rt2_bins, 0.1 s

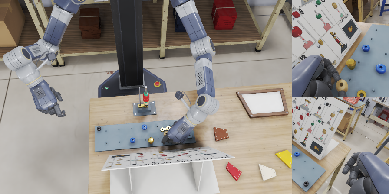R 528 -270 204, -9 33 -94, 97 26 0, 28, tips 16 17 107, 16 76 108, 6 44 74, -10 40 66, -22 39 59. L 600 125 33, -25 -30 -92, -77 64 -1, 9, tips 18 -30 107, 18 -63 108, 6 -44 65, -10 -40 59, -22 -40 53. Base. Camera 1102 -10 1101, -55 5 -83, 9 100 0

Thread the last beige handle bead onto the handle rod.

0 128 128 128 128 128 128 182 128 128 128 128 128 128 128 128 128 128 128 128 128 128 128 118 124 141 128 128 128 255 128 128 128 128 128 128 128 128 128 128 128 128 128 128 128 128 128 128
